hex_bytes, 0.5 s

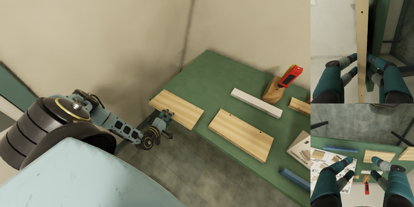R 430 353 18, 18 94 29, -84 0 54, 41, tips 19 -28 131, 19 28 131, -19 28 131, -19 -28 131. L 77 639 416, 59 16 79, -10 99 -13, 10, tips 19 12 129, 19 -15 130, -19 -15 131, -19 12 131. Base. Head 42 52. Camera 670, 0 79 61, 100 0 0

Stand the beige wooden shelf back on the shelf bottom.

800800800800800800A1A8008008008008008008008008008008008007FD5C98783F07F9809FFF800800800800800800800800800800800800800800800800800
